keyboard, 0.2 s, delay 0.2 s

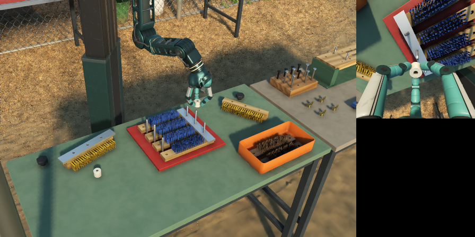R 115 898 1290, 0 100 1, -91 0 42, 23, tips 0 -19 152, 17 10 151, -17 10 151. Base. Camera 1044, 2 61 79, 100 -4 0

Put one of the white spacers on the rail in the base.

> x15 thumb 0 -3 0 index 4 2 2 middle -4 2 2
